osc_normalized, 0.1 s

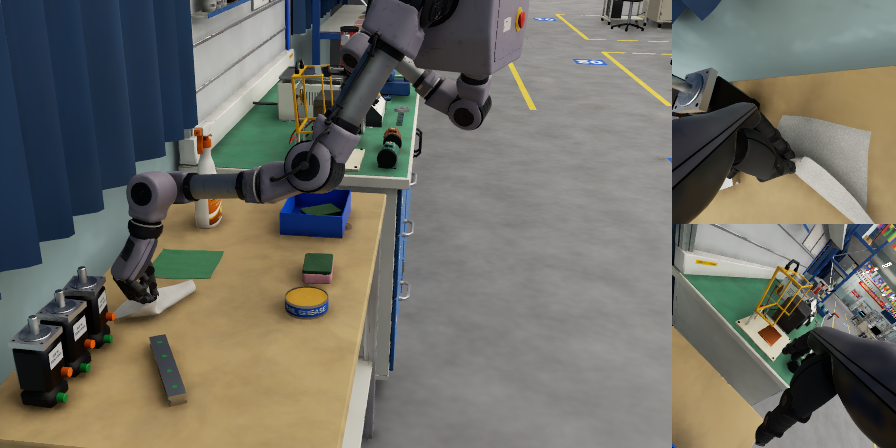R 419 -331 247, -1 -9 -100, 53 -85 7, 96, tips 15 -12 123, 26 105 124, 5 106 125, -16 106 122, -40 102 103. L 476 468 45, -19 -34 -92, -45 -80 39, 0, tips 14 -36 126, 21 -50 126, 5 -49 126, -12 -43 56, -28 -40 51. Base. Camera -453 1479 750, 41 -83 -38, -89 -45 1

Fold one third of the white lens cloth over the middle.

[0.000, 0.000, 0.000, 0.000, 0.000, 0.000, -1.00, 0.000, 0.000, 0.000, 0.000, 0.000, 0.000, 0.000, 0.000, 0.000, 0.000, 0.000, 0.000, 0.000, 0.000, 0.000, 0.007, 0.003, -0.005, -0.011, 0.004, 0.074, 1.00, 0.000, 0.000, 0.000, 0.000, 0.000, 0.000, 0.000, 0.000, 0.000, 0.000, 0.000, 0.000, 0.000, 0.000, 0.000, 0.000, 0.000, 0.000]
